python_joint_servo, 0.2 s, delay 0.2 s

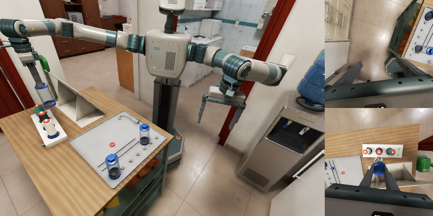R joints 117 66 -109 82 -80 97 -127, 588 -564 316, 0 1 -100, -62 -79 0, 37. L joints 94 55 -78 103 -85 104 -131, 587 345 298, 0 0 -100, 0 -100 0, 128. Torso joints 755. Base. Camera 1125 201 727, -79 -15 -60, -24 97 8
right.servo_j([2.039, 1.159, -1.902, 1.438, -1.395, 1.693, -2.217])
right.gripper.move(0.037)
left.servo_j([1.633, 0.953, -1.363, 1.790, -1.478, 1.813, -2.288])
left.gripper.move(0.128)
torso.move(0.755)
base.move(0.000, 0.000, 0.000)

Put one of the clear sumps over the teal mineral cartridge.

right.servo_j([2.038, 1.165, -1.954, 1.174, -1.427, 1.686, -2.595])
right.gripper.move(0.031)
left.servo_j([1.634, 0.952, -1.363, 1.790, -1.477, 1.814, -2.288])
